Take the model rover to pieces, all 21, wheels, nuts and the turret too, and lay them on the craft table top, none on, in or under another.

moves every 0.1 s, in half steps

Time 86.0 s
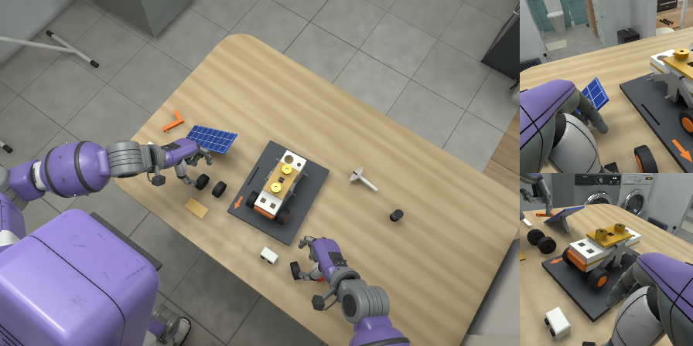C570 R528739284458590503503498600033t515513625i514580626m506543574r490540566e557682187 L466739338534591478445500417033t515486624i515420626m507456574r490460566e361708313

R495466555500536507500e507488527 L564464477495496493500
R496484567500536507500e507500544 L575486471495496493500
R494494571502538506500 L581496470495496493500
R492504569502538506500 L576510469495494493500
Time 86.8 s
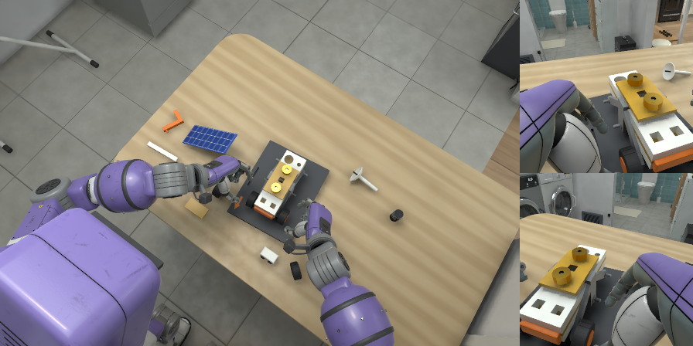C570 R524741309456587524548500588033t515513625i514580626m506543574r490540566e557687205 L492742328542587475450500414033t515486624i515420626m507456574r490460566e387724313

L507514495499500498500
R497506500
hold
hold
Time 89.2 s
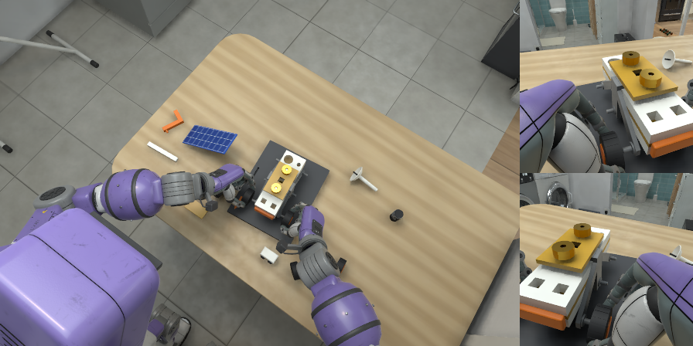C570 R522752310457587525550500587023t515519624i515572626m506543565r490541558e555694208 L494752327543587475450500413022t515480624i515428625m507456565r490459558e387727310

Rt501516497i502482496m500501498r500501498 L492500506t501483497i501518496r500499498
Rt501514498i502485497r500501498 L497500502t501487497i502514497m500499498r500499499
Rm500501499r500501499
Rm500501499r500502499 Lr499498499
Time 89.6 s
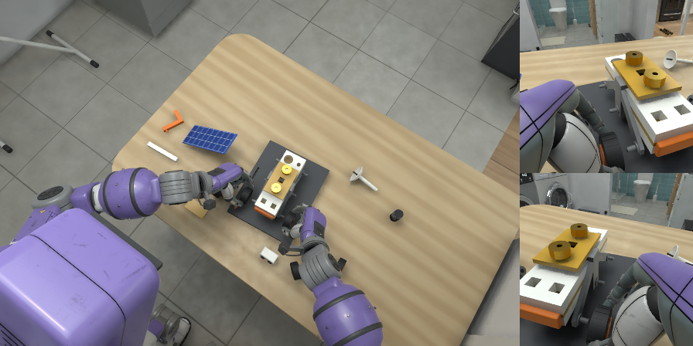C570 R523752310457587525550500587024t515518625i516572626m506544563r490542556e556693207 L493752327543587475450500413024t514481624i515428625m507455563r490458556e386727310

R500496500t502515497 L500496500
R503478498500502500500 L500478500500504500500
R510456493500504500500 L494460502500510500500
R533452477500510500500 L474454508500522500500
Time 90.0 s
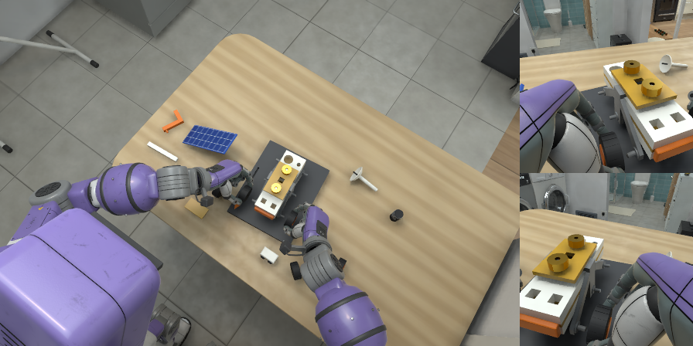C570 R524747309457587526551500586025t515519625i516572626m506545563r490544555e556691206 L493748327542587474447500415024t514481624i515428625m507455563r489456555e386725312

R558460457498516501500 L454458518500532500500
R574476445500518500500 L436474523500536500500t501483497i502517496
R585488437500520500500e500470427 L424488527500538500500t501484497i502515496
R586498434500520500500e495470427 L420496529498538501500t502481496i503518495
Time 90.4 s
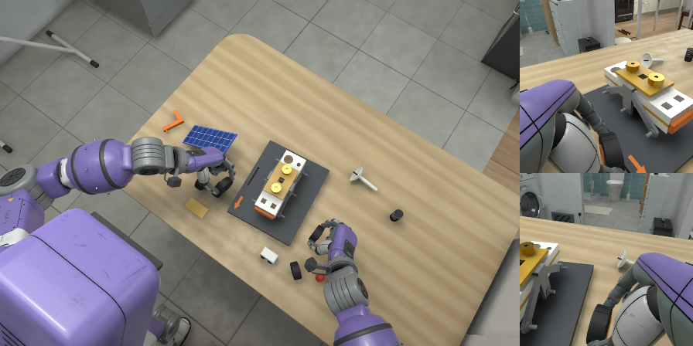C570 R541741297461587532564500577025t515519624i516572626m506545563r490544555e557685192 L478742332533587463425500433024t514481624i515428625m507455563r489456555e373713316

R587500436500520500500 L420500529498538501500t502478495i503521494
R587504436500520500500 L421500531499538498500t502475494i503523494
R587508436498520501500 L423502530500536500500t502473493i503526492
R585520437500520500500 L423502530500538500500t503470492i505528491
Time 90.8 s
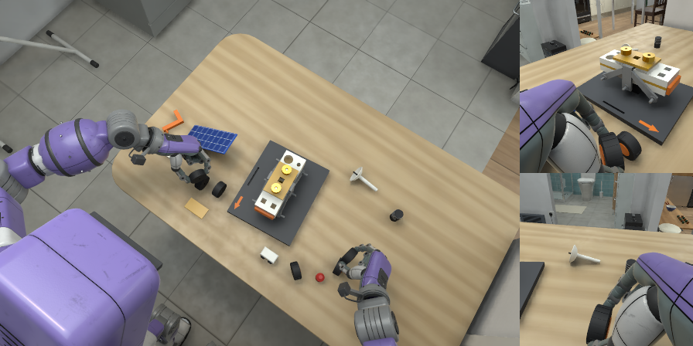C570 R560742283466586537575500567025t515519624i516572626m506545563r490544555e555680178 L460742338522587456410500456023t514480624i514429625m507455563r489456555e362703316

R579532442500520500500 L424508527498538501500i505528491
R552550459500518500500t502516497i501484496 L430522522497538500500
R523558481500514500500 L442538519500538500500
R507552493499508498500t502519496i502481495 L462552512500534500500
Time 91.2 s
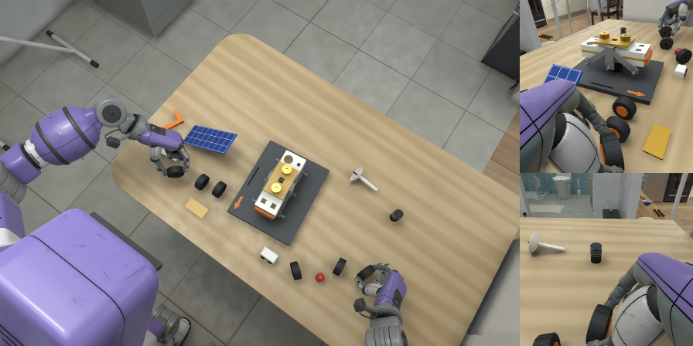C570 R570753276471586541582500558025t516519625i514572625m506545563r490544555e553681174 L446747343509587451402500482023t514480624i516429625m507455562r489456555e361703316

R502534499t501515497i502486497 L485556506500528500500
R500520500 L496546501
R500512500t500511498i501489498 L498530501501506502500
R500506500501500502500t500504500i500496500 L500520500t503474493i502525492
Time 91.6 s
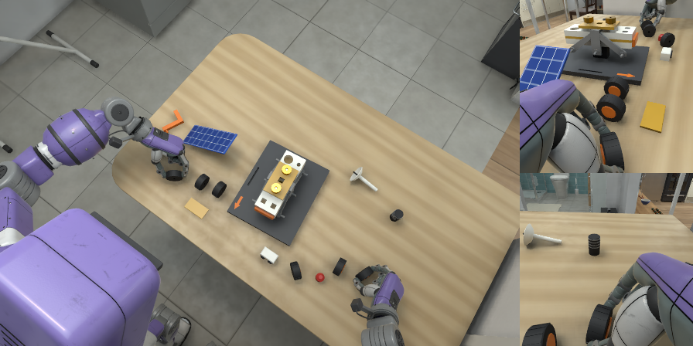C570 R570757276472587541582500557025t516518625i515572625m506545563r490544555e553684175 L445756343504587450400500492023t514480624i516429625m507455563r489456555e366708316

R500502500t500499500i500501500 L502510499t503484496i501516496
Rt500499500i500501500 Lt501494499i501506499
Rt500499500i500502500 L500502500503498500500t499500500i501500500
Rt500498500i500502500 L500502500t499501500i501499500
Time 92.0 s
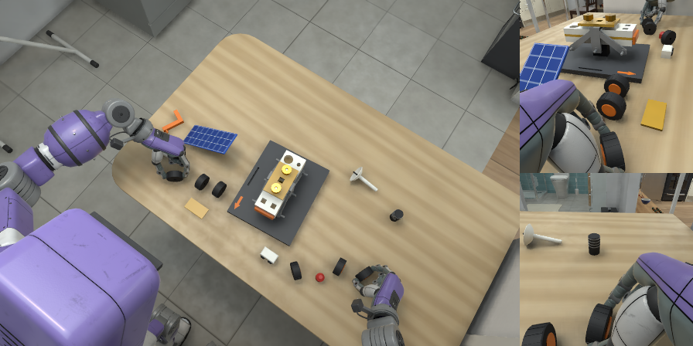C570 R570757276471586541582500557028t516516625i514574626m506545563r490544555e553684175 L445757343504587451400500491026t515482625i516427625m507455562r489456555e367708316

Rt500495500i500506500m500499502r500499502 Lt499501500i500498500
Rt500493500i501509500m500499506r500499505 Lt499501500i500498500
Rt499496500m500498507r500499505 Lt500505500i500495500m500501502r500501502
Rm500499507r500499505 Lt500509500i499491500m500501506r501502505
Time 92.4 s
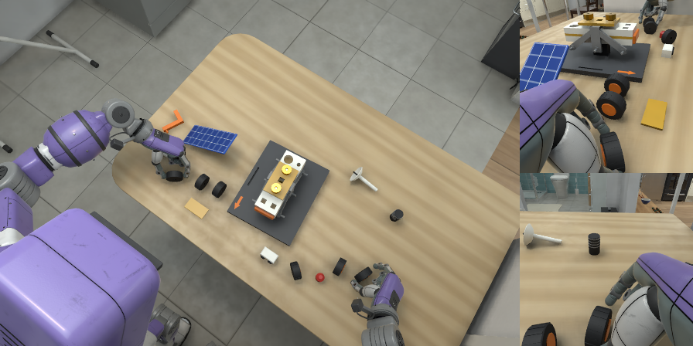C570 R570757276471586541582500557037t515511625i515583626m506543569r490542560e553684175 L445757343504587451400500491031t514485625i516423625m507456564r489457556e366708316

Ri500501500m500500506r500499505 L500490503500502500500t501507500i499493500m500502507r501503506
Rr500499504 L501470509502504499500t501503500m500501507r501502507
Rr500499503 L505444514506510498500m500500506r500501505
Rr500499502 L509420509510518498500t500499500r500500504
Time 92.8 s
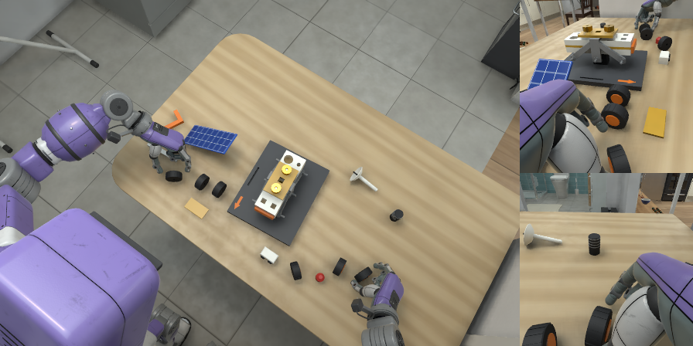C570 R570757276471586541582500557038t515511625i515583626m506543574r490541565e553684175 L445751345503588453400501495038t515490625i516418625m507457572r490460564e367706318

L514402502514524495500
L522396497515526494500
L537402491515528494500e534472530
L558420481514528495500
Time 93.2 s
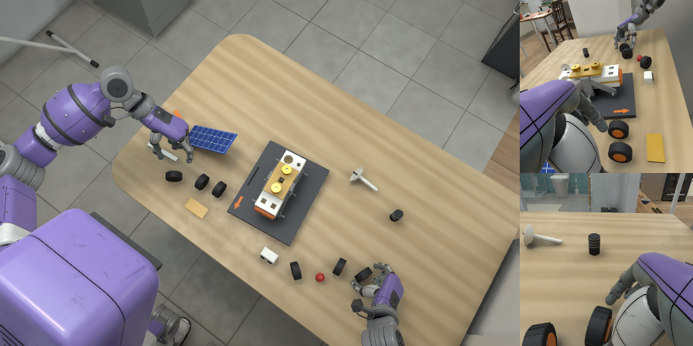C570 R570757276471586541582500557038t515511625i515583626m506543574r490540566e553684175 L450730344499593463401504514037t515489625i516418625m507457574r490459566e372700323

L578438475514526495500
L594458470515526494500
L601474470515526494500
L603488469515528494500
